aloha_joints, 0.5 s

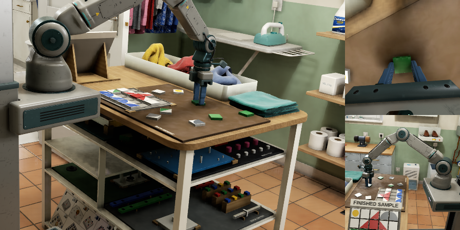R joints 26 55 17 82 -19 46 23, 641 -159 27, 0 0 -100, -44 -90 0, 41. Torso joints 529. Base. Camera -800 -1265 523, 72 62 -30, 67 -74 8
[0.451, 0.961, 0.293, 1.424, -0.334, 0.804, 0.407, 0.38, 0.529, 0.000, 0.000, 0.000]

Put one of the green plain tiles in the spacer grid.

[0.452, 0.897, 0.302, 1.486, -0.329, 0.806, 0.402, 0.33, 0.529, 0.000, 0.000, 0.000]
